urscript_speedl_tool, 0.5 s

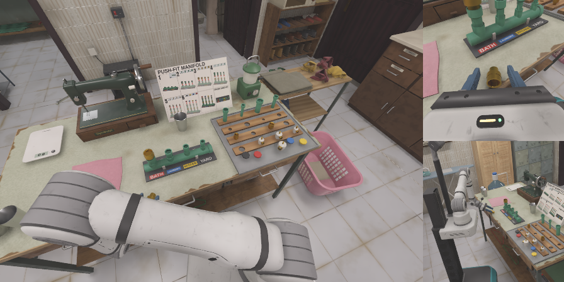R -266 762 295, 15 50 85, 99 -1 -16, 61. Camera 805, 0 78 62, 100 0 0

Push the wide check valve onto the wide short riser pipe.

speedl(in_tool([-0.041, -0.001, 0.023, 0.00, 0.00, 0.00]), a=5)
rq_move(112)
